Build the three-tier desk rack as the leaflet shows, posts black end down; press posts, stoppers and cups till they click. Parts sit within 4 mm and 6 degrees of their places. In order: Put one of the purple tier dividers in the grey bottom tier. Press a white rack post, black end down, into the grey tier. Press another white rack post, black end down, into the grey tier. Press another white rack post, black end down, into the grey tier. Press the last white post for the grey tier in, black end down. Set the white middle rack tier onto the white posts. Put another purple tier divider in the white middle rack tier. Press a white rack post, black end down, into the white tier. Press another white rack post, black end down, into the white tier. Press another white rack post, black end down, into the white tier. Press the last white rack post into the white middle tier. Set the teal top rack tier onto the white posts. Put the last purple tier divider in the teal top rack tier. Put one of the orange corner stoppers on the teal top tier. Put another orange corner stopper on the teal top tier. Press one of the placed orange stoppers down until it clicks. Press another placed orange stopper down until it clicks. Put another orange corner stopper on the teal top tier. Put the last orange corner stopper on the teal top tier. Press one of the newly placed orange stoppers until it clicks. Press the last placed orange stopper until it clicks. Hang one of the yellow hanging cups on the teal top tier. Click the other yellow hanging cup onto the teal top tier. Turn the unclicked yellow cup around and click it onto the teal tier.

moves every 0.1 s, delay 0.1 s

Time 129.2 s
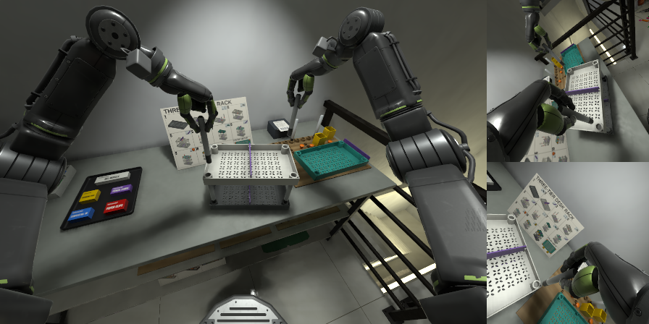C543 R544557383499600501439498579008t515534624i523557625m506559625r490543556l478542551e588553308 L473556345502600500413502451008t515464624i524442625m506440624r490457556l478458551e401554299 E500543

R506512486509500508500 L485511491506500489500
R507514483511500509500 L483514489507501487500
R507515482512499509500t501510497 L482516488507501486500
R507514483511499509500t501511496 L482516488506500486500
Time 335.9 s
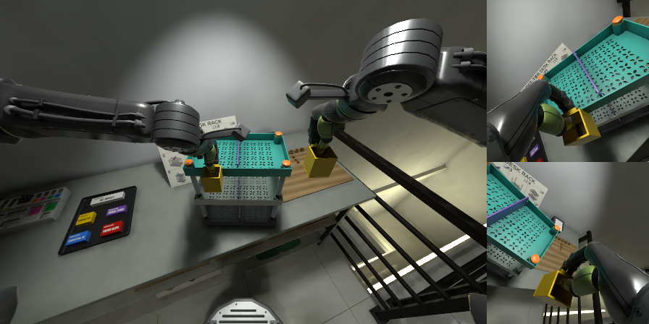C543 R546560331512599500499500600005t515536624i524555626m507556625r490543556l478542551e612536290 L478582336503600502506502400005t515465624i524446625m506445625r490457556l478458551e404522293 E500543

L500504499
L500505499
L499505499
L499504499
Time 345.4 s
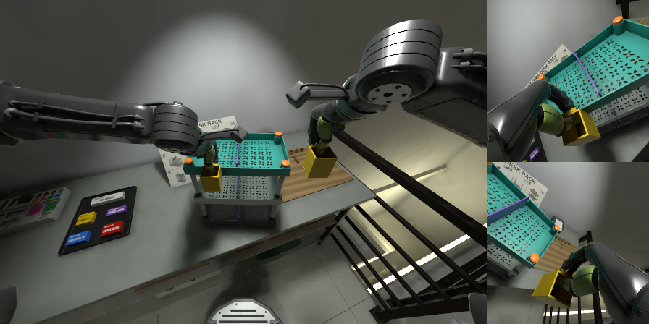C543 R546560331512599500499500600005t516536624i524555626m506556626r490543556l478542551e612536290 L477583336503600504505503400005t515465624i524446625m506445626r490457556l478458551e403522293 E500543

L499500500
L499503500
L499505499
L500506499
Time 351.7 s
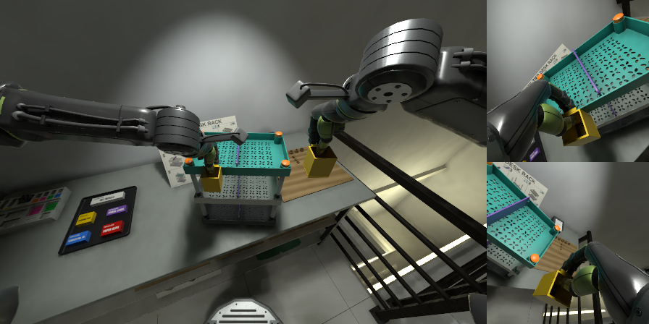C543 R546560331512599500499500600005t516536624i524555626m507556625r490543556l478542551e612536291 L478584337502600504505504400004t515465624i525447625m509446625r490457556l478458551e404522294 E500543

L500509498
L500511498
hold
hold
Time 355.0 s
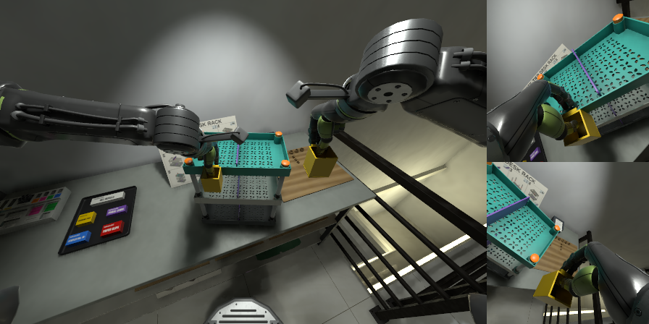C543 R546560331512599500499500600005t515536624i524555626m506556625r490543556l478542551e612536290 L478584337502600504505504400027t516474625i525432625m507433625r490459562l478461556e404523293 E500543

L499494499
L499488499r500500502l500500502e500493496
R500499498500499500500 L498481499r500500502e498490493
R501499498500498500500e504496495 L496476500500501500500e496491492
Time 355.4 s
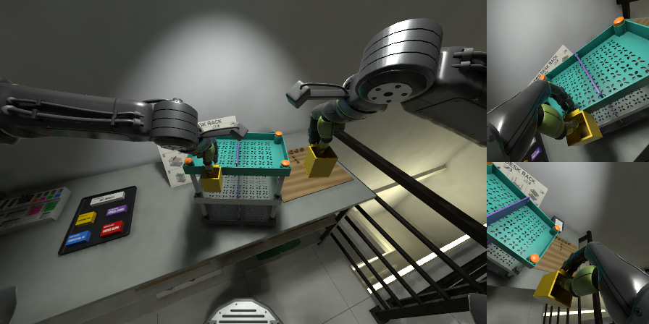C543 R546560331512599500499500600005t515536624i524555626m506556625r490543556l478542551e612536290 L477579337502600504505504400026t515474625i524433625m506433625r490459565l479461559e403520291 E500543

R504499497500494500500e510495488 L493477500500502500500
R507499496500490500500e514501485 L491482500500504500500
R511499494500486500500 L488488500500505500500
R513498494500484500500 L486493500500506500500
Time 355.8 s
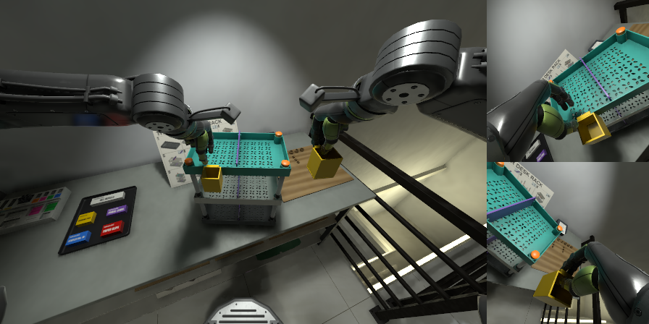C543 R549560330512599502485500599005t515536624i524555626m506556625r490543556l478542551e617537284 L473572337502600504500504400026t515474624i524433625m506433625r490459566l479461559e399519287 E500543

R513499494500483501500 L486495500500507500500
R512499494500482501500 L485495500500507500500
R512499494500482500500 L485495500500507501500
R513499494500482500500 L485495499500507501500
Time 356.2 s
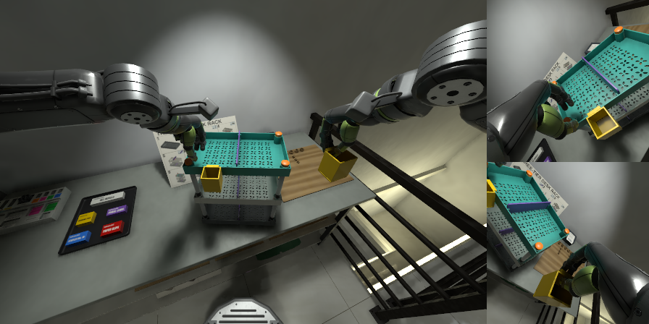C543 R555560328511599505459500591005t515536624i524555626m506556625r490543556l478542551e625542275 L467570338502600503489503401026t515474624i524433625m506433625r490459566l479461559e392522282 E500543

R513499494500482501500 L485494499500507500500
R513499493500482500500 L486494499499507500500
R513499493500482500500 L486494499499507500500
R513499494500483500500 L485494499500506500500
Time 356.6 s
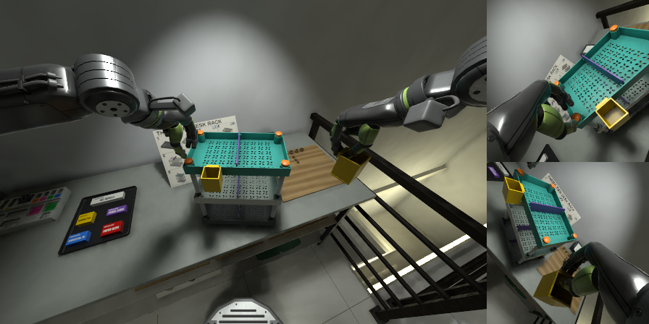C543 R561560326509599507436500577005t515536624i524555626m506556625r490543556l478542551e629546267 L461568338502600502478502402026t515474624i524433625m506433625r490459566l479461559e386526278 E500543

R513499494500483500500 L485494500500506500500
R513499494500482500500 L485495499500507500500
R513499495500482501500 L485495499500507501500
R512500495499482501500 L485495498500507501500e492504489
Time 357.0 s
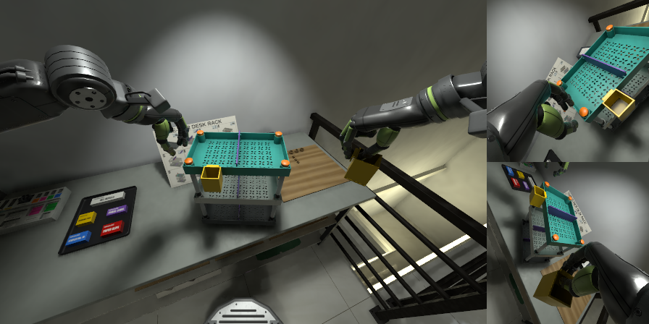C543 R566560324506599510418499557005t515536624i524555626m506556625r490543556l478542551e632548261 L455566338502600502469502405026t515474624i524433625m506433625r490459566l479461559e382529273 E500543

R513500494499482500500 L485496498500507500500e492505489
R513500494500482500500 L485497500500507500500e493506491
R512499494500482500500 L485497500499507500500
R513499494500482500500 L485498500499506500500
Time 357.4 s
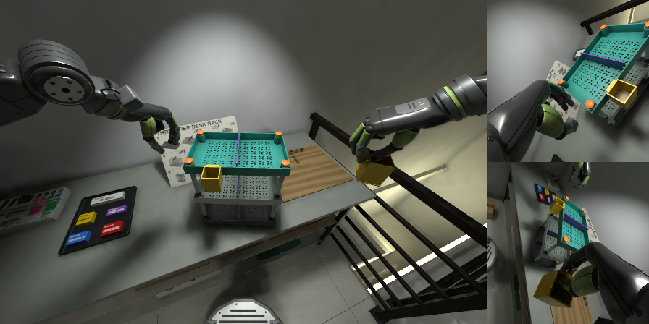C543 R572561321502599510406499533005t515536624i523555626m506556625r490543556l478542551e633550259 L448564338501600501458502409026t515474624i524433625m506433625r490459566l479461559e379531269 E500543

R513499494500482500500 L485498500500506500500
R513499494500483500500 L486497500500507501500
R513500494500483500500 L485497499500507501500
R512500495500482500500 L485497499500507500500
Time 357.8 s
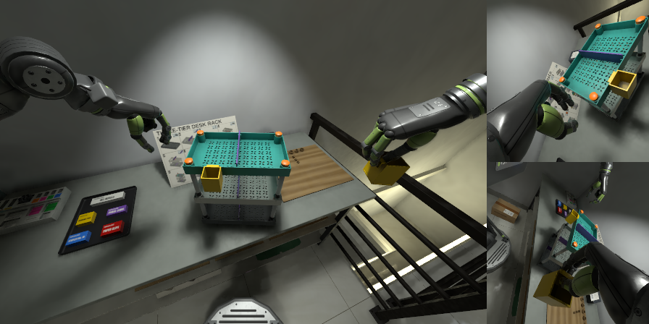C543 R578561319499599511400498507005t515536624i523555626m506556625r490543556l478542551e633550259 L442564338501600501449501414026t515474624i524433625m506433625r490459566l479461559e376534266 E500543

R512499494499482500500 L485497499500507500500
R512499494499482499500e498498505 L485498498500507500500
R512499494500483499500 L486497498500506500500
R511498495500485500500 L487497498500505500500
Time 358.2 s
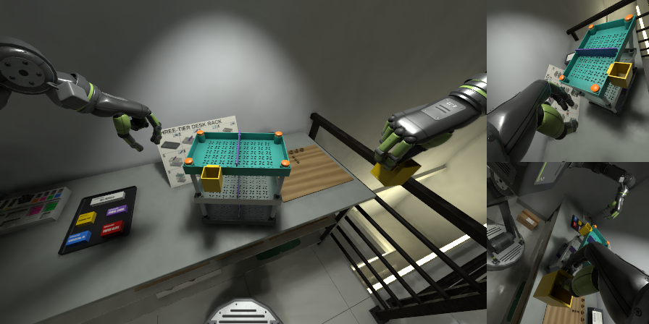C543 R584561317497599510402499480005t515536624i523555626m506556625r490543556l478542551e632550262 L436563338501600501441501419026t515474624i524433625m506433625r490459566l479461559e375537263 E500543

R508499496499489500500 L491497499499504500500
R505500497500493500500 L494498499499503500500
R503500498500496500500
L499499499
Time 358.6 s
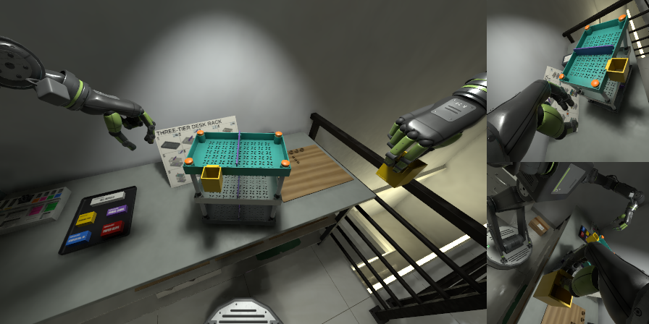C543 R586561316495599509405498468005t515536624i523555626m506556625r490543556l478542551e631550263 L433563338501600500437500422026t515474624i524433625m506433625r490459566l479461559e374538262 E500543

hold
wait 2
B500498504
B500494512
B500489521
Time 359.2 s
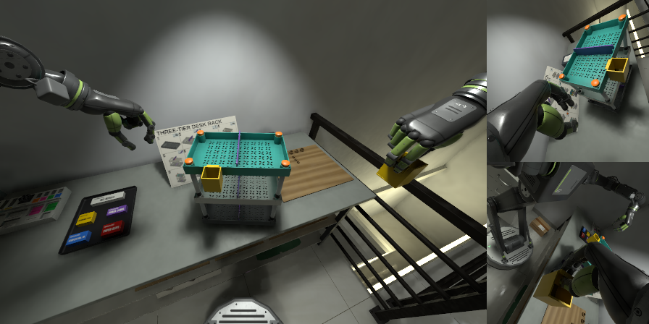C543 R587561316495599509405498468005t515536624i523555626m506556625r490543556l478542551e632550264 L433563338501600500437500422026t515474624i524433625m506433625r490459566l479461559e375538261 E500543

B501484528
B501480536
B501476544
Rt503516494i498490496 B501472551
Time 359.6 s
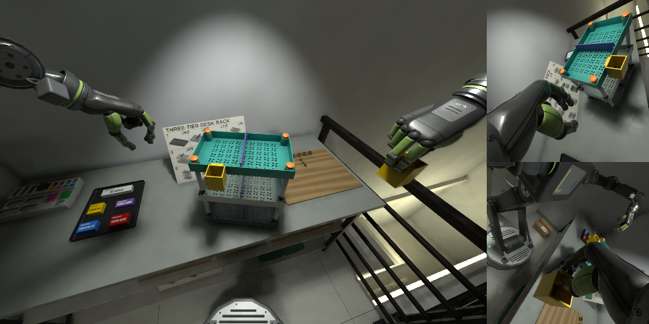C543 R587561316495599509405498468005t515536624i523555626m506556625r490543556l478542551e632550266 L433563338501600500437500422026t515474624i524433625m506433625r490459566l479461559e376537260 E500543

B502469557
B502466563
B502464568
B503461572
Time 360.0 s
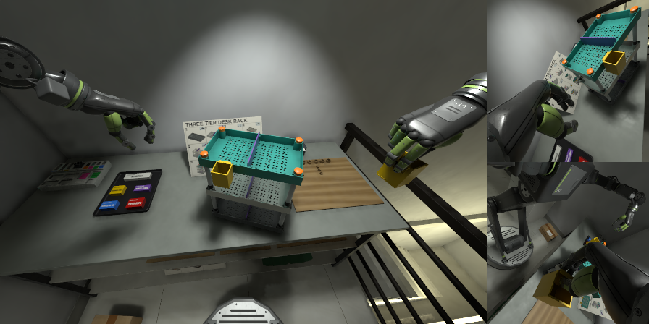C543 R586561316495599509405498468005t515536624i524555626m506556625r490543556l478542551e632550267 L433563338501600500437500422026t515474624i524433625m506433625r490459566l479461559e376538259 E500543

B503459576
B503457579
B503456581
B504456582
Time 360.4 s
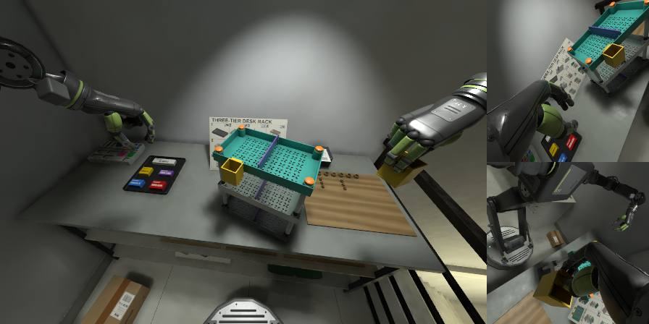C543 R586561317495599509405498468005t515536624i524555626m506556625r490543556l478542551e632550268 L433563339501600500437500422026t515474624i524433625m506433625r490459566l479461559e376538259 E500543

B504456583
B504456582
B503457580
B503458577
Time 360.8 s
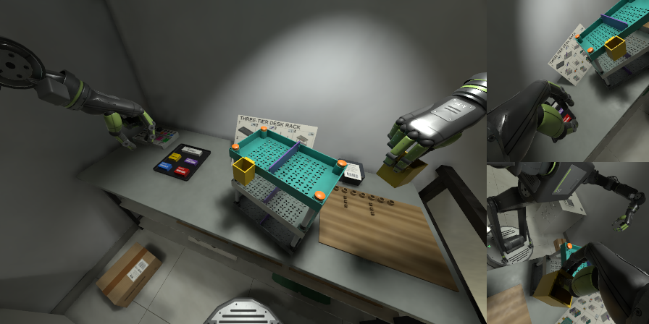C543 R586561317495599509405498468005t515536624i524555626m506556625r490543556l478542551e632550268 L433563339501600500437500422026t515474624i524433625m506433625r490459566l479461559e376538259 E500543

B503460574
B503462571
B502465566
B502467560
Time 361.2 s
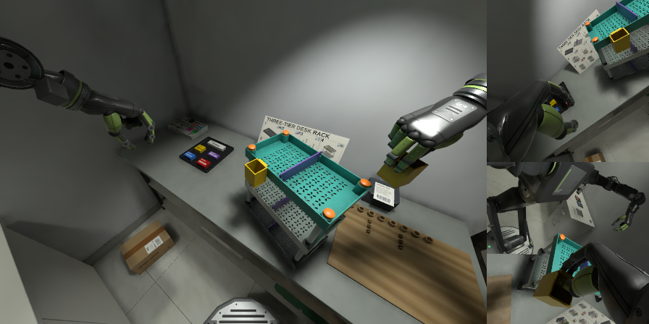C543 R586561316495599509405498468005t515536624i524555626m506556625r490543556l478542551e632550266 L433563338501600500437500422026t515474624i524433625m506433625r490459566l479461559e376538259 E500543

B502471554
B501475547
R496499501 L497501501500500500500 B501479540
B501483532
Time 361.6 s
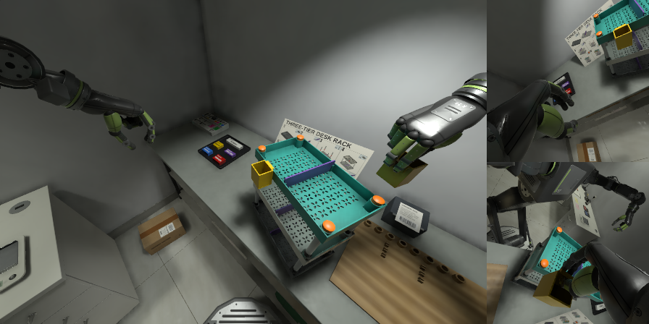C543 R586561316495599509405498468005t515536624i524555626m506556625r490543556l478542551e631550266 L433563339501600500437500422026t515474624i524433625m506433625r490459566l479461559e374538261 E500543

B500487524
B500491516
B500496508
hold
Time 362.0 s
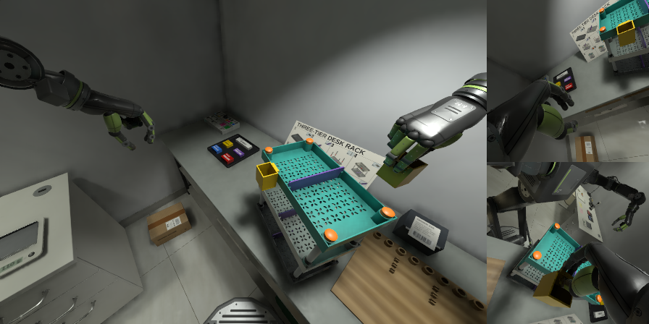C543 R586561316495599509405498468005t515536624i524555626m506556625r490543556l478542551e631550264 L433562338501600500437500422026t515474624i524433625m506433625r490459566l479461559e374538262 E500543

hold
hold
hold
hold
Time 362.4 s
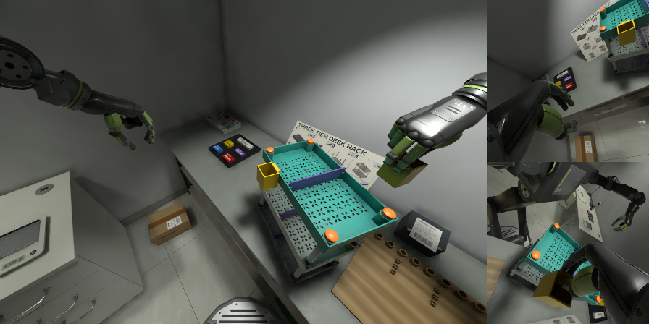C543 R586561316495599509405498468005t515536624i524555626m506556625r490543556l478542551e631550263 L433563338501600500437500422026t515474624i524433625m506433625r490459566l479461559e375538262 E500543

R498504499
R495510500
R491518501500501501500
R489524501
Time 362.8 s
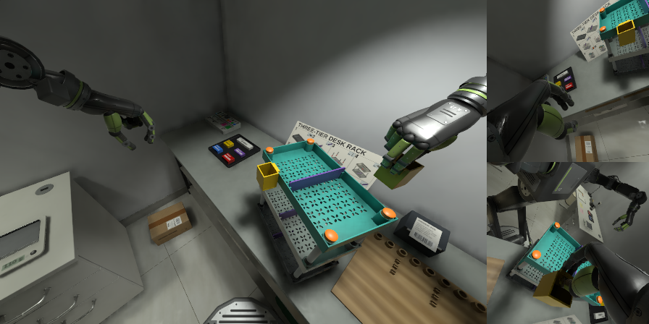C543 R585564317495599509405498468005t515536624i524555626m506556625r490543556l478542551e631551263 L433563338501600500437500422026t515474624i524433625m506433625r490459566l479461559e374538262 E500543

R490525500
R493523499501500501500
R495517499
R497511498
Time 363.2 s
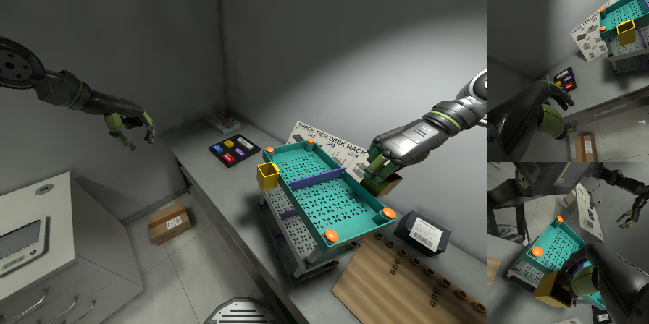C543 R581575317494599509405497468005t515536624i524555626m506556625r490543556l478542551e632554260 L433563338501600500437500422026t515474624i524433625m506433625r490459566l479461559e374538262 E500543

hold
hold
hold
R497499498
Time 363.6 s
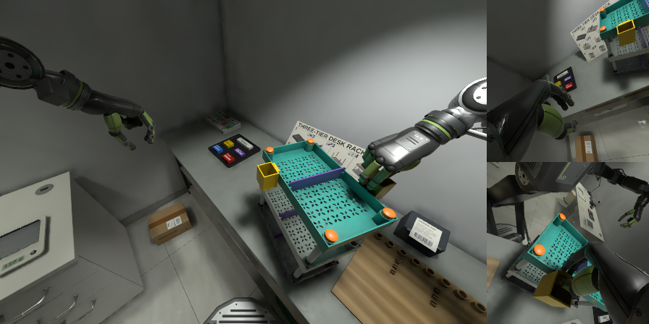C543 R580577317493599509405497468005t515536624i524555626m506556625r490543556l478542551e633554260 L433563338501600500437500422026t515474624i524433625m506433625r490459566l479461559e374538262 E500543

R494500496
R494501496
R496501497
R497502498
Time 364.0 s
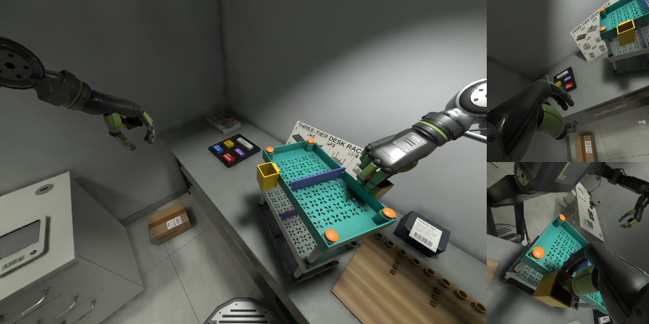C543 R578578316493599509405497469005t516535624i524555626m506556625r490543556l478542551e633554259 L433563338501600500437500422026t515474624i524433625m506433625r490459566l479461559e374538262 E500543

R498503498
R498504498
R499504499
R500505499
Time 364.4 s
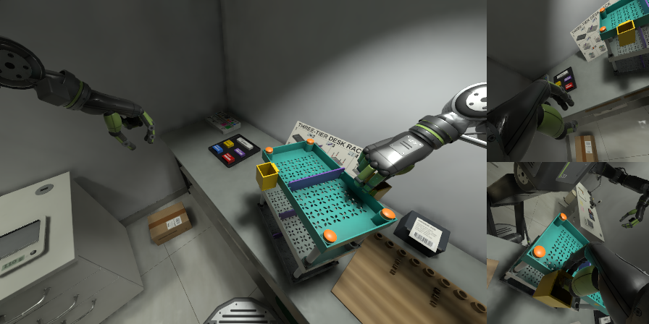C543 R578580316493599510405497468005t516535624i524555626m506556625r490543556l478542551e633555259 L433563338501600500437500422026t515474624i524433625m506433625r490459566l479461559e374538262 E500543

R501506499
hold
R501500499
hold
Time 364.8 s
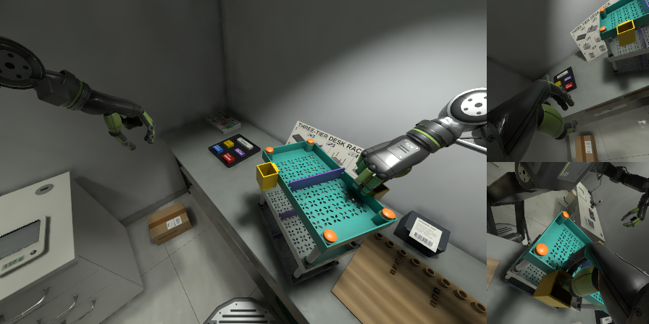C543 R578582316493599509405497468005t516535624i524555626m506556625r490543556l478542551e633555258 L433563338501600500437500422026t515474624i524433625m506433625r490459566l479461559e374538262 E500543

hold
R499500499
R498502500
R498503500
R499504500
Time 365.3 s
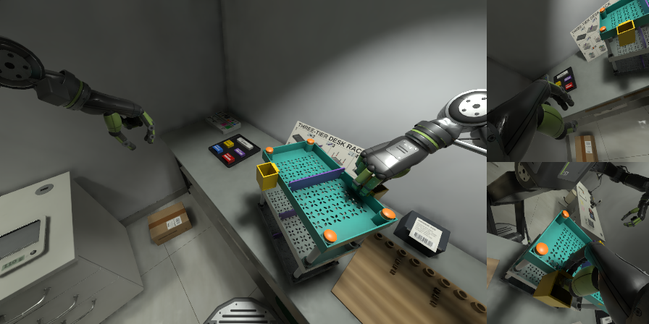C543 R578583316493599509405497469005t516535624i524555626m506556625r490543556l478542551e633555259 L433563338501600500437500422026t515474624i524433625m506433625r490459566l479461559e374538262 E500543

R500505499
R500506498
hold
hold
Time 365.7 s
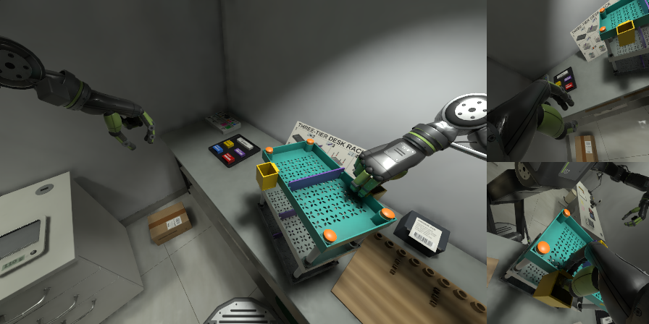C543 R578584316493599510405497469005t515535624i523555625m506555625r490543556l478542551e633555258 L433563338501600500437500422026t515474624i524433625m506433625r490459566l479461559e375538263 E500543

R500500499
R500497499
R500494499
R500493498
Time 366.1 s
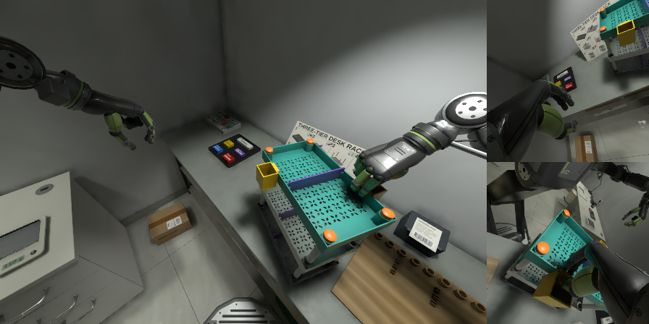C543 R578583316493599509405497469005t516535624i523555626m506556625r490543556l478542551e633555258 L433563338501600500437500422026t515474624i524433625m506433625r490459566l479461559e374537262 E500543

R499494498
hold
hold
R500499499
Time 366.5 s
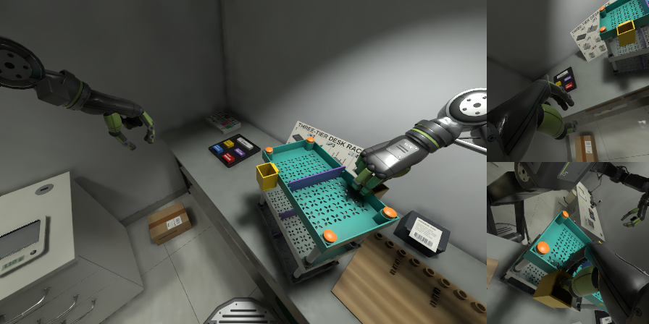C543 R578582316493599509405497468005t516535624i524555626m506556625r490543556l478542551e633555259 L433563338501600500437500422026t515474624i524433625m506433625r490459566l479461559e374538262 E500543

hold
R500503499
R500506499
R499504499
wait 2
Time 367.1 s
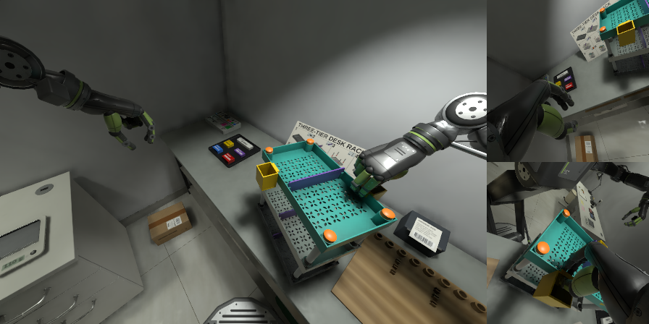C543 R578584316493599509405497468005t515535624i524555625m506556625r490543556l478542551e633556258 L433563338501600500437500422026t515474624i524433625m506433625r490459566l479461559e374538262 E500543

R500500499t501512496i499493497m500496499
Rt500504499i500497499m500499500
Rt500499500i500501500m500501500
Rt500497500i500503500m500503500
Rt500495500i500505500m500505500
Rt500490500i501512500m500511500r500498504l500499501
Rt500493500i500510500m500509500r500499503l501498505
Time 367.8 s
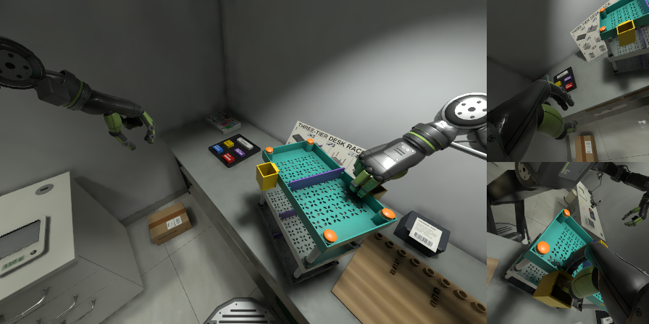C543 R578584316493599509405497468017t515529624i524561626m506562625r490542556l478541551e633556258 L433563338501600500437500422026t515474624i524433625m506433625r490459566l479461559e374538262 E500543

Rt500497500r500498507l500499504
Rr500499504l500499503
Rt500501500l500500502
R500498499r500500502
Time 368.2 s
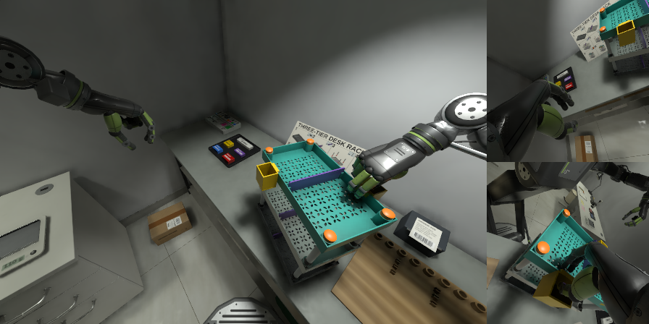C543 R578584316493599509405497468027t515526624i524568625m506568625r490540562l478540556e633556258 L433563338501600500437500422026t515474624i524433625m506433625r490459566l479461559e374537262 E500543

R500494499r500501503l500500502
R500488499r500500502
R499481499500501500500r500500502l500500502
R497478499500504500500
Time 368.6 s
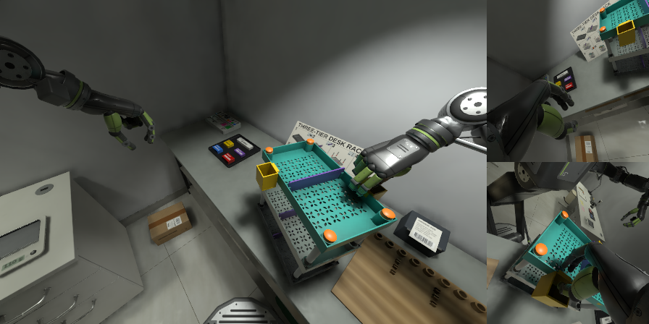C543 R578579316493599509405497469027t515526624i524568625m506568625r490540565l478540558e633555259 L433563338501600500437500422026t515474624i524433625m506433625r490459566l479461559e374538262 E500543

R494481500500508500500l501500501
R492487501500512500500l501499501
R491492502500516500500
R490495503500518500500
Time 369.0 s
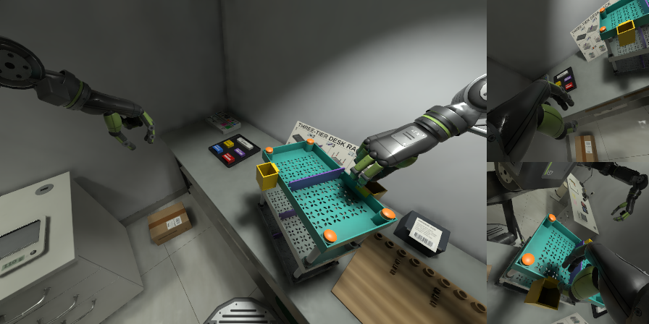C543 R575573317495599510401497486027t515526624i524568625m506568625r490540566l479539560e633554259 L433563338501600500437500422026t515474624i524433625m506433625r490459566l479461559e374538262 E500543

R489497503500519500500
R488497502501519500500
R488497503501518500500e501496493
R488497503500518500500
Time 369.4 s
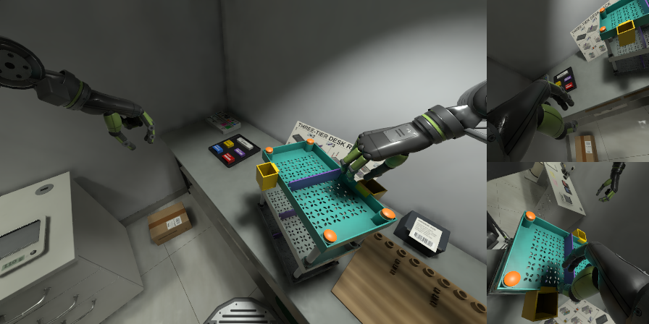C543 R570573319499599511401497514027t515526624i524568625m506568625r490540566l479539560e634553256 L433563338501600500437500422026t515474624i524433625m506433625r490459566l479461559e374538262 E500543

R488498503500519501500
R488499503501519501500
R489497503501518500500
R489496503500518500500
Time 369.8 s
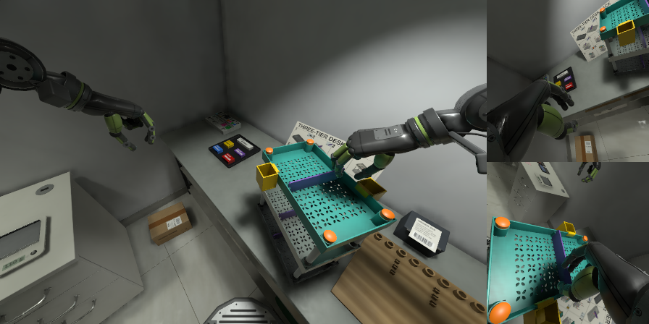C543 R565572321502599511409497541027t515526624i524568625m506568625r490540566l479539560e634552256 L433563338501600500437500422026t515474624i524433625m506433625r490459566l479461559e374538262 E500543

R488497503500519500500
R488498504500519500500
R488498503500518500500
R488497503501518500500
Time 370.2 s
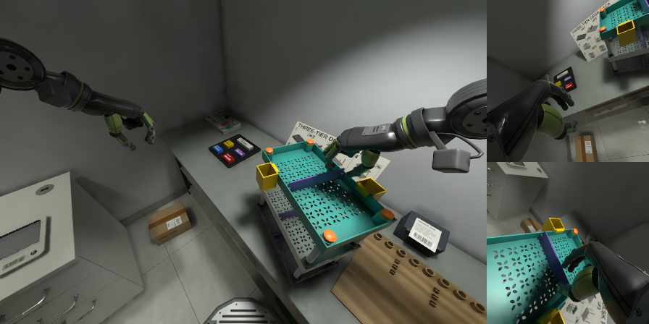C543 R560572323505599510424497565027t515526624i524568625m506568625r490540566l479539560e632552260 L433563338501600500437500422026t515474624i524433625m506433625r490459566l479461559e374538262 E500543

R489498502501519500500e494493514
R489499502500519500500
R489499503500519500500
R489499504500518500500
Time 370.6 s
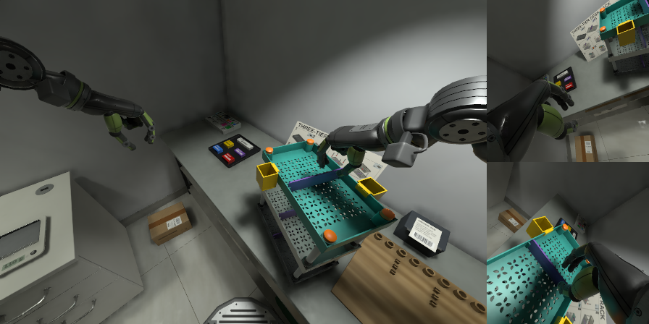C543 R555571325508599509445497584027t515526624i524568625m506568625r490540566l479539560e630549268 L433563338501600500437500422026t515474624i524433625m506433625r490459566l479461559e374538262 E500543

R489498504500518500500
R489498503500519500500
R489499502500519500500
R489500502500519500500
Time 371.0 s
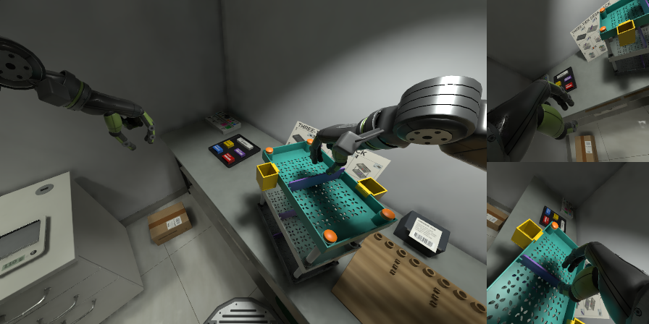C543 R550571327510599506471497596027t515526624i524568625m506568625r490540566l479539560e624546278 L433563338501600500437500422026t515474624i524433625m506433625r490459566l479461559e375538262 E500543

R489499502501518500500
R489499503500518500500e480488524
R489499503500519500500
R488499504500519500500e476485523
